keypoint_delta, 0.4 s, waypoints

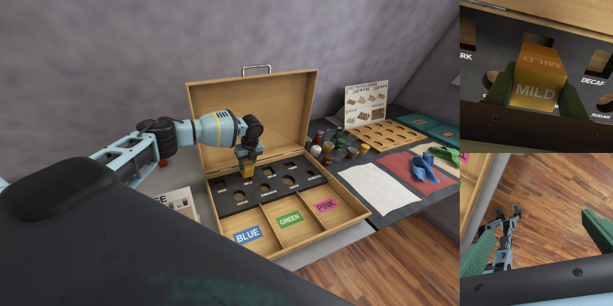R 563 209 86, 0 100 0, 90 0 -43, 110. L 78 518 471, 0 100 0, 95 -1 33, 49. Base. Head 26 43. Camera 1447, 0 68 73, 100 0 0

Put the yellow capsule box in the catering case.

R500500500500501500500501500 L498518502493500499504498502 B500500500 E500500
